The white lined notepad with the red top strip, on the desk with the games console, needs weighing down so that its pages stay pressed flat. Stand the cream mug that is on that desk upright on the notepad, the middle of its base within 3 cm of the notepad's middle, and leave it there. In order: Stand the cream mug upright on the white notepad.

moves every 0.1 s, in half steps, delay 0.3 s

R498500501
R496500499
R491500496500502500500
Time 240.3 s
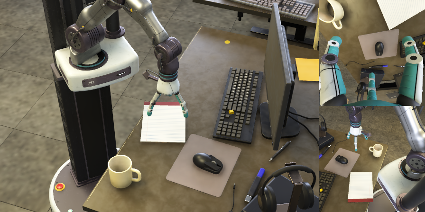C542 R501778557500600500590500543119t500431623i559534623m441534623e465687586

R483500492500506500500
R476504488500508500500
R469506483500510500500
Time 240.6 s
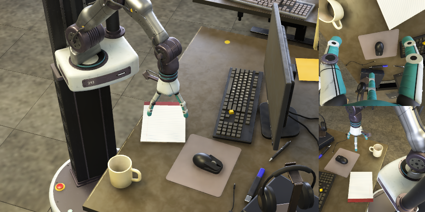C542 R501779557500600500590500543119t500431623i559534623m441534623e465687586

R462506479500512500500
R456506474500516500500
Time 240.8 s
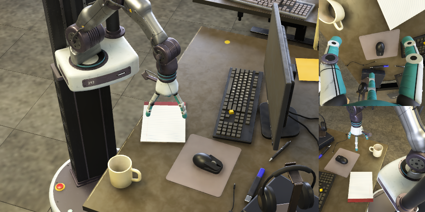C542 R500779556500600500591500541119t500431623i559534623m441534623e465687586

R452508473500518500500
R447512470500518500500
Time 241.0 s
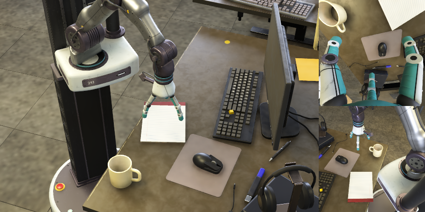C542 R497779555500600500593500538119t500431623i559534623m441534623e463687585

R444514469500520500500
R444516467500522500500
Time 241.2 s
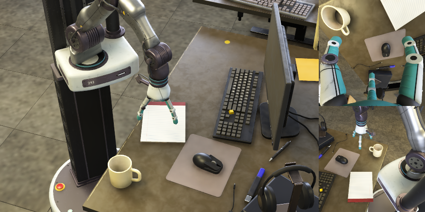C542 R492780552500600500595500532119t500431623i559534623m441534623e461687583

R442518467500522500500
R440520466500522500500
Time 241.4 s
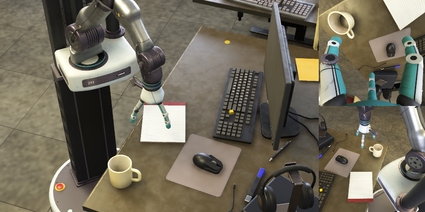C542 R487781549500600500597500526119t500431623i559534623m441534623e459687581

R442526466500522500500
R446532468500520500500
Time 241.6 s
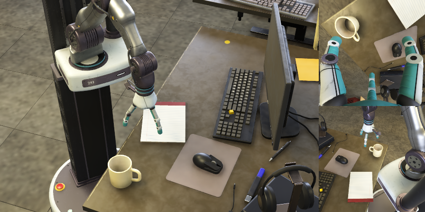C542 R481783545500600500598500518119t500431623i559534623m441534623e457687579

R450538474499520498500
R457542478498520499500
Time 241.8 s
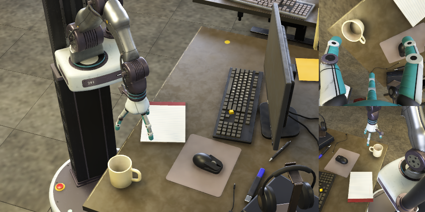C542 R475785541500600500600500510119t500431623i559534623m441534623e454688576

R464544480500520500500
R471546485500518500500
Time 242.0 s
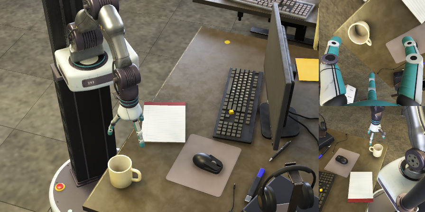C542 R469789538500600501600500502119t500431623i559534623m441534623e452690572

R479546491500516500500
R486540495500514500500
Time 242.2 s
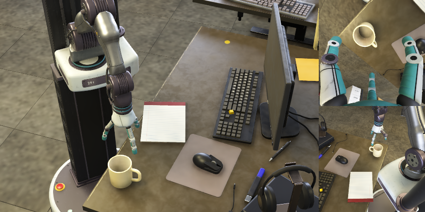C542 R465794535500600500600500495119t500431623i559534623m441534623e450692568

R493534498498512499500
R496526499498508499500
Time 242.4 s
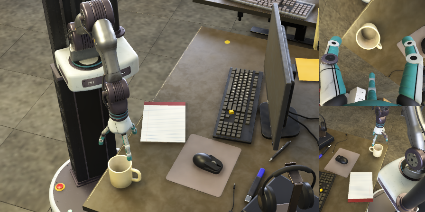C542 R462799533500600500599500488119t500431623i559534623m441534623e449695565

R496516501500504500500
R498508501500502500500
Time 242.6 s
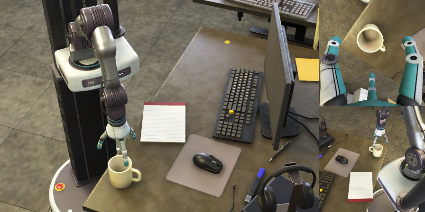C542 R461803533500600501598500483119t500431623i559534623m441534623e449698562

hold
hold
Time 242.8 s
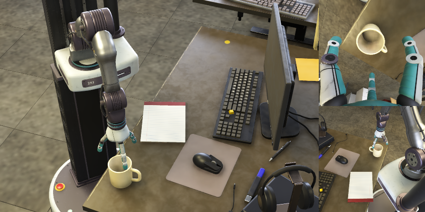C542 R460806533500600500598500479119t500431623i559534623m441534623e450700561

hold
hold
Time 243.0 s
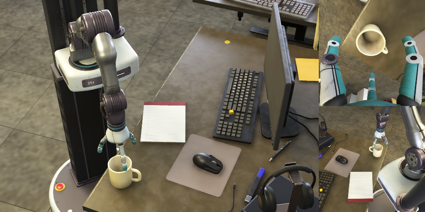C542 R460807533500600500598500478119t500431623i559534623m441534623e450701560

R496498501
hold
R496498501
hold
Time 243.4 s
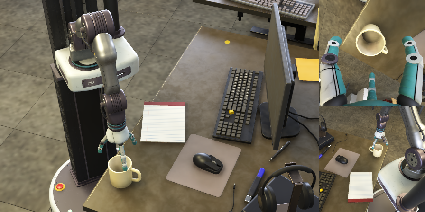C542 R460808533500600500598500478119t500431623i559534623m441534623e450701560

hold
hold
R498502501
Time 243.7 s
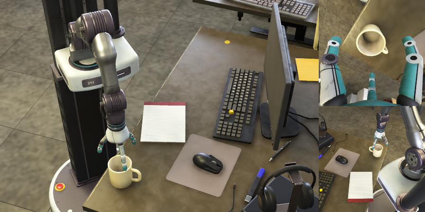C542 R460807533500600500598500478119t500431623i559534623m441534623e450701560

R498506501t500501500i499500500m501500500
R496512499t500505502i493496503m507496503
R496518499t500502500i498499500m502499500
R496524499t500507502i491495503m509495503
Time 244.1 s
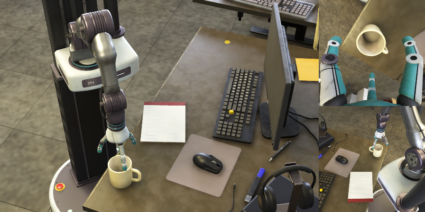C542 R460808533500600500598500478119t500431623i559534623m441534623e450701560

R498528499t500501499i500500499m500500499
R498530499t500505501i493496502m507496502
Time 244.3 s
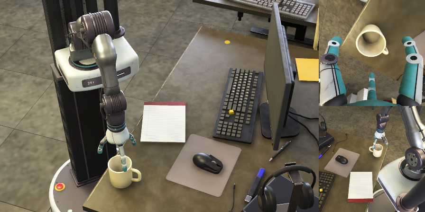C542 R460809533500600500598500478119t500433624i558533624m442533624e450702559

R498532501t500500499i502501498m498501498
R498532501t500503500i497498500m503498500
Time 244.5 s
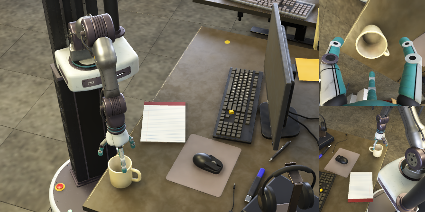C542 R460811532500600500598500478115t500435624i555532625m445532625e450704558

R499530502t500510501i487493501m513493501
R497530503t500502500i499500500m501500500
